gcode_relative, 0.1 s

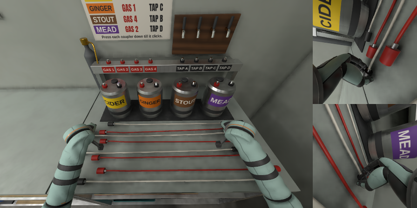R 519 -370 15, 1 -47 -88, 100 2 0, 15, tips 13 26 104, 18 53 106, 4 54 105. L 509 322 15, 0 47 -88, -100 -2 -1, 16, tips 13 -25 104, 18 -54 105, 4 -54 105. Base. Head 0 32. Camera 214 -20 533, 70 1 -71, 0 -100 -1

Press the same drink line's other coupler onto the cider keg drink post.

T1 G91 G1 X-0.7 Y1.5 Z6.3 A0.5 B-0.3 C-0.3 S0.7
T2 G91 G1 X-0.4 Y-1.3 Z7.1 A-0.4 B-0.2 C0.5 S1.2
